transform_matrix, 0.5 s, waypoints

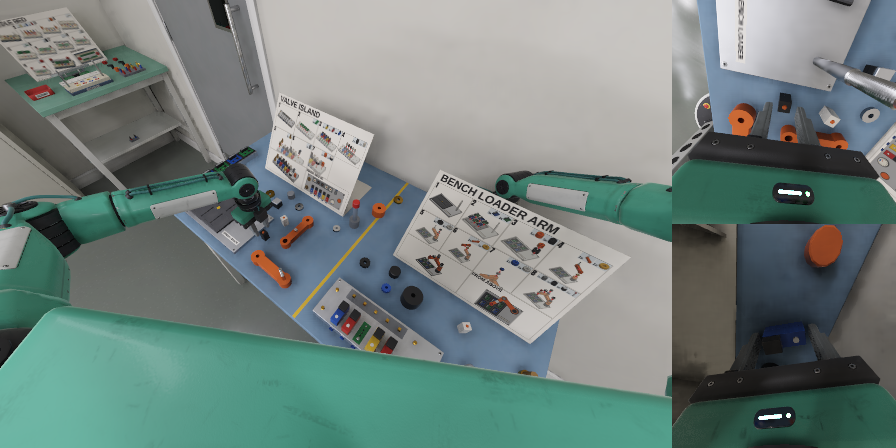R 674 -412 23, 0 0 -100, 99 -14 0, 70. L 551 315 61, 0 0 -100, 88 -48 0, 34. Base. Camera 129 10 713, 58 8 -81, 14 -99 0
right matrix: 0.143 0.990 -0.003 0.674 0.990 -0.143 0.000 -0.412 -0.001 -0.003 -1.000 0.023; gripper: 0.070
left matrix: 0.476 0.879 0.000 0.551 0.879 -0.476 -0.001 0.315 -0.001 0.001 -1.000 0.061; gripper: 0.034
base: 0.000 0.000 0.000

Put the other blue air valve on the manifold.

right matrix: 0.144 0.990 -0.001 0.674 0.990 -0.144 -0.001 -0.412 -0.001 -0.001 -1.000 0.023; gripper: 0.045
